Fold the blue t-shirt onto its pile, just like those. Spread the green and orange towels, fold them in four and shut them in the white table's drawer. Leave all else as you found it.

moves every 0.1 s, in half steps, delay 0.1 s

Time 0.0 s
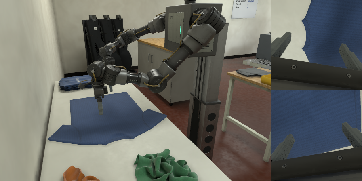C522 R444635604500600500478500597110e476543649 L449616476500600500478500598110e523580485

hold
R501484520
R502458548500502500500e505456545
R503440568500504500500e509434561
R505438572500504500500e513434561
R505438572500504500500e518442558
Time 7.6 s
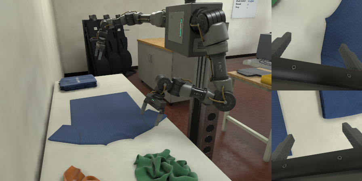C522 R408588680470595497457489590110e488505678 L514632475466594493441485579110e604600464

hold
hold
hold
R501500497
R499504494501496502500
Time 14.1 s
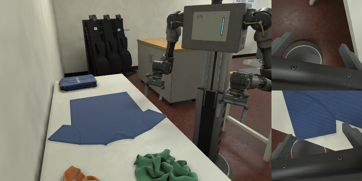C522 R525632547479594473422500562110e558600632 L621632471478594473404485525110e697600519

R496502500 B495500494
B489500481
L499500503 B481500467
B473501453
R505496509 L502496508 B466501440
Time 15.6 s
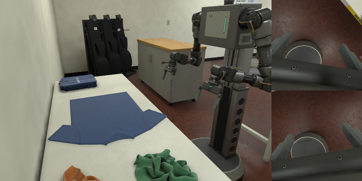C522 R561632635468594488465501594110e632600688 L603632520468594488431485571110e695600520

B495501492
R496502497
L498502496
hold
hold
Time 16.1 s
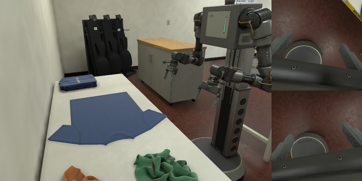C522 R563632638468594489467500595110e638600691 L603633522468594489433485573110e695600521

B500500500
B501500497
B505500489
B510500477
B515500465
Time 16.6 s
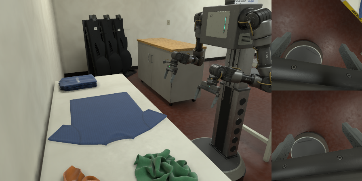C522 R563632640468594489469500595110e638600691 L600632523467594490435485574110e693600521

R496502502 B520499454
L496500502 B524499444
B527498438
B530498432
R501500502 L498500501 B532498426
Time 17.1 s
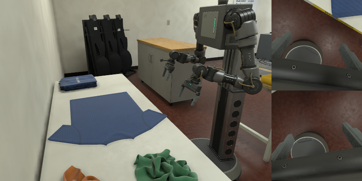C522 R559632657466594496489500599110e643600692 L573632535466594496450485585110e666600515

B533497423
L499500503 B534497421
B535497423
B534497425
B532498429
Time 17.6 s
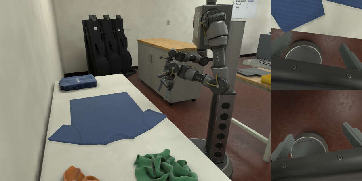C522 R560632684467594506518500598110e650600692 L537632563466594506477485596110e621600516

B530498434
B527498439
B523498447
B519499457
B514499468
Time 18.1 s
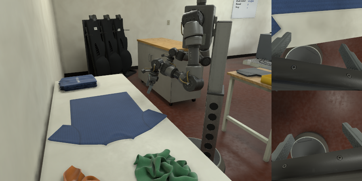C522 R566632704469594513540500592110e656600691 L516632592469594514500485599110e585600527

R501498497 L503498496 B510499479
B505499490
R499498498 L502500495 B503499501
B505499512
L500500500 B510500524
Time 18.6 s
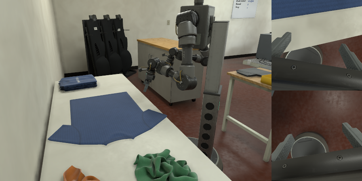C522 R566632708469594515544500590110e657600691 L512632598469594515505485599110e576600532

R496502500 L496500502 B515500536
L496502500 B520500547
B524501556
B527501565
B530502572
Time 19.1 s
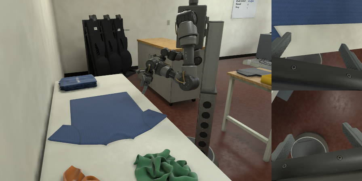C522 R542632702467594510529500596110e637600699 L506632585467594510489485598110e579600530

R499500498 L499500498 B532502577
B534502580
B534502581
B535503583
B534503581
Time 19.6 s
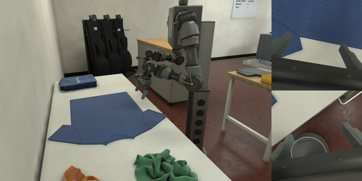C522 R507632685466594501505500600110e596600706 L501632563466594502465485592110e587600528

B532503575
B530502568
B528502562
B523502554
B519501545
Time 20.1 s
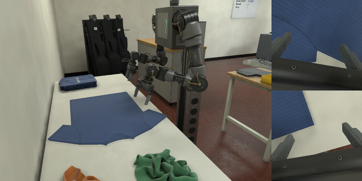C522 R473632655467594491476500597110e555600702 L503632536467594492440485578110e594600528

R503498501 B515501532
B510501521
L501498502 B505501510
R502500504 L500498504
hold
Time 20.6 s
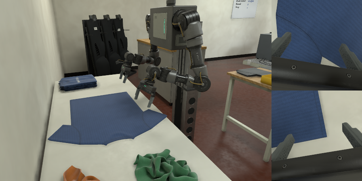C522 R464632644468594489467500594110e539600697 L505632528468594489433485572110e597600528

L500500500
hold
hold
R500500500
hold
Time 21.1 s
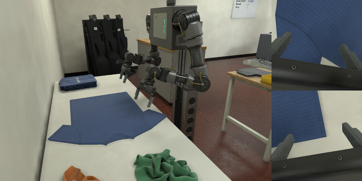C522 R465632644468594488467500594110e539600697 L505632528468594489433485573110e597600528

hold
hold
hold
R506514499501500497488 L523514511502498499488 B500500500
R512528496501500497476 L547528521503496496476
R514534497501500497500 L557534525503496496500
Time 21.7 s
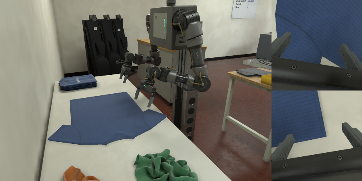C522 R465633644469594489467500594110e540600697 L506633529468594489432485572110e599599528

R515534499503500496471 L556532525503496496464
R514532497502500495500 L555532524503494496500
R512534496502498495487 L553532525502494495481
R512532496 L553532525503496496500
R514530497503500496488 L552532527504496495488e501466423
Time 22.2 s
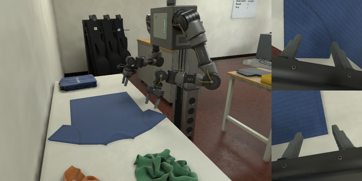C522 R469642643472596490466500594062e546601692 L521642536472595490428486569062e610593517

R513528498503500496500 L550528528504496495500e475464412
R509526500501500497500 L543524527e447462397
R508526498501500497500 L538526521503498496500e429462406
R505528497501500497500 L526528511e448478446
R502530499 L515528508e478494484
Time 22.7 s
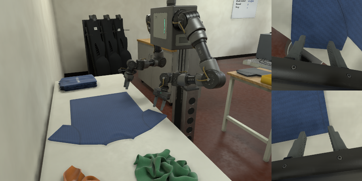C522 R472650643475596491466500594050e550601688 L533650541475596491426487566050e599582492

R503532501 L509530509e495504503
R502530504 L506530508e496506506
R501530502 L505530504e498508510
R500526500 L502526504
R500516500 L501516502
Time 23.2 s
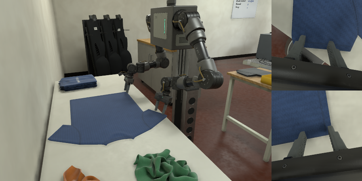C522 R472658643476597491466500594050e556601678 L535658542476597491426487566050e596582490

hold
hold
hold
R498504501 L500502500
R498506501 L499504498
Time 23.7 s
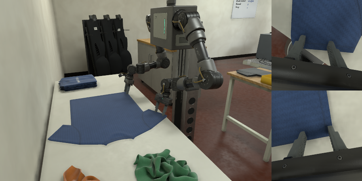C522 R472660643476597491466500594050e557601676 L536660543476597491426487566050e596583491

R500506500 L497506499
R500504500 L498506501
R501506502 L500508500
R500506500 L500510500
R500506500
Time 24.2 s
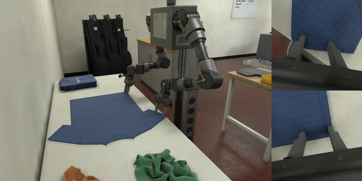C522 R472661643476597491466500594050e557601674 L535661542476597491426488566050e596583491

hold
hold
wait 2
R501506497500500500493 L500506500501500502495
R501506497500500500490 L500504500501500502490
R502506495
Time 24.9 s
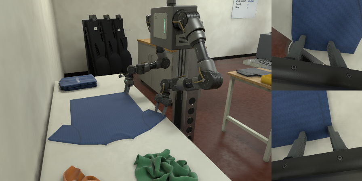C522 R472662643475596491466500594050e557601675 L535661542476597491426488566050e596583491

R504506494499500498490 L498504501503500501487
R502506495499500498493 L498502501
R503506496499500498490 L498502501501500502495
R503506496
R503506496500500500496 L500502500500500500495
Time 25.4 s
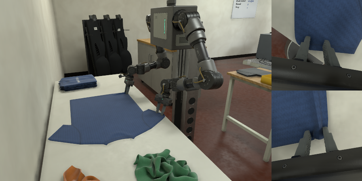C522 R472662642475596491466500594028e557601675 L535661543476597491426487566030e596583491

R502506495 L500502500
R502506495499500498494 L498500501500500500495
R504506494
R504506494499500498495 L498500501500500500495
R504506495
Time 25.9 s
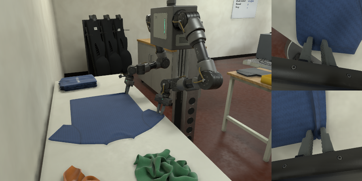C522 R473662641475596491466500594018e556601676 L535661543476597491426487566020e596583491

R503506496500500500495 L500500500500500500495
R503506496
R502506495500500500497 L500500500500500500496
R504506494
R502506495
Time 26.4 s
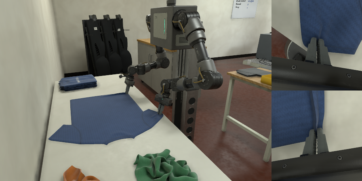C522 R473662640475596491467500594005e556601677 L535661543476597491426487566004e596583491

R502506495
hold
R503504496499500498490
hold
hold
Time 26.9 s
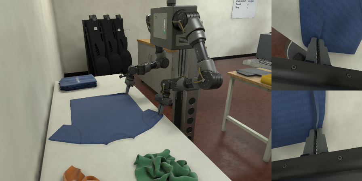C522 R473662639475596491467500594004e555601678 L535661543476597491426487566004e596583491

hold
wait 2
R500504500e489500526
Re480498548
Re476498550
Re478498540
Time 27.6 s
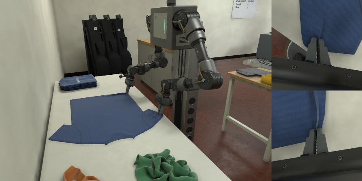C522 R474662639475596492467500594004e552601684 L536661542476597491426487566004e596583491

R500504500e475496540
Re473496536
Re470496533
R500498500499498498500e478498518 L498492501
R499486498500498496500 L496470500501504497500
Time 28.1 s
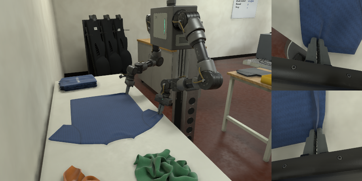C522 R473662639475596492467500594004e545600696 L535661543476597491426487566004e596583491

R498474496501500493500 L491452500501508497500
R498472496504502494500 L488452499499508498500e572520567
R496478497503500496500 L485460497499508498500e591536617
R490480498503500496500 L486464494498506496500e589542657
R490478498502500495500 L477458489496508497500e556542680
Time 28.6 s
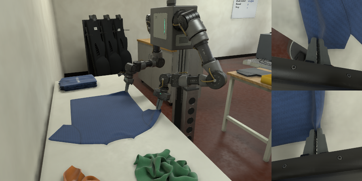C522 R473656638480598493466500594004e547602688 L533650542477597493430489570004e611587506

R485472497504500494500 L466452481495508496500e512538669
R480472492503500492500 L455450478497508495500e469534624
R474472489503500492500 L446452478500510496500e439532569
R471476488503500492500 L438456475498510496500e421534534
R469476489504500494500 L432460476498510496500e409532515
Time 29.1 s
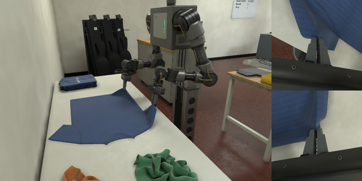C522 R468649636486599494466501594004e546603674 L523638538480598494436492576004e612597544

R468480490504500494500 L427462476498510496500
R464482491504500494500 L425466476498510496500
R461486490503502492500 L421472473498510496500
R461488486503500492500 L418478472500510496500
R461492484504500494500 L417484473500510496500
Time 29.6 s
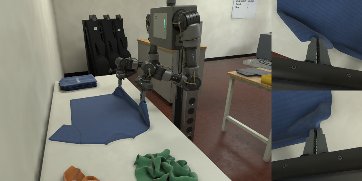C522 R459644634492600497466500594004e535604665 L503629531483598494443495582004e587604546

R461494486504500494500 L416490471498510496500
R461498489501500493500 L413496470498510496500
R461500486501500493500e454492467 L412502468500510496500
R463502485504500494500e451490471 L413508470500510496500
R465506484504500494500e452490482 L417512470499510498500
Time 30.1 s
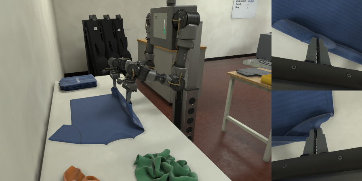C522 R449643630498600499466500594004e521603658 L483628524487599495450497586004e561603542

R463508485501500493500 L420516471499510498500
R464510487501500493500 L424520474499510498500
R467512488502500495500 L429524476499510498500
R469516491504500494500 L435530475501512497500
R473518491504500494500 L442536478501512497500
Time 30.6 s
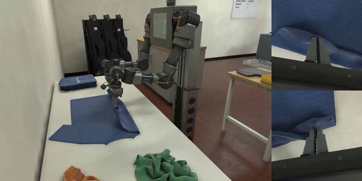C522 R439646626505600502466500594004e509600654 L460634516490599496459499591004e541597538

R476518492502500495500 L449536483499510498500
R487510496 L470522490
hold
R502498499 L503500501
hold
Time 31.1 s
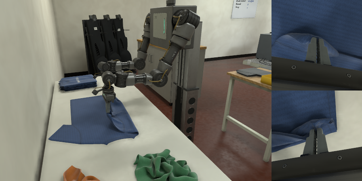C522 R435649625508600503466500594004e502597653 L452640513491600497464500593004e531592535

hold
hold
hold
L500500500
hold
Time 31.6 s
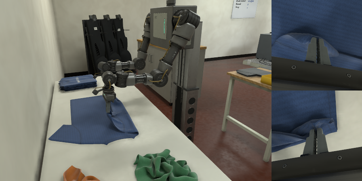C522 R435649625508600503466500594004e502597653 L452640513491600497464500593004e532592535

hold
R504506503502500495500 L492510497500504496500
R505512504503500489500 L487520496503506492500
R505516504504500487500 L481524494503508492500
R506516504504500487500 L482526496503508492500
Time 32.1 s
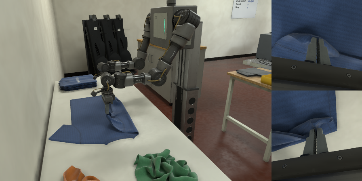C522 R436651625513599505466500594004e500597653 L450642512494600498467500594004e529591534

R506514504504500487500 L484524495503506492500
R507512505504500487500 L486522494503506492500
R507516505505500484500 L484528495503506492500
R505520504507500483500 L485536497504506491500
R502522504507500483500 L486540498503506489500
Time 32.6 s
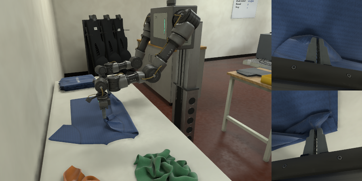C522 R438655626526596509466500594004e495594651 L446650511502600501472500596004e520584531

R502518504505500484500 L487538497503504489500
R502510504503500489500 L493522499
hold
L503500501
hold
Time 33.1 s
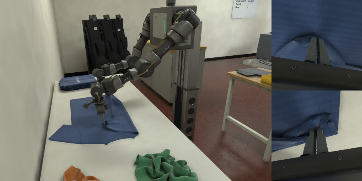C522 R438658627535593513466500594004e488590650 L443656511508600503475500597004e510575528

hold
hold
hold
R499500503500500500515 L500500500500500500506
R499498503500500500516 L499500498500500500516
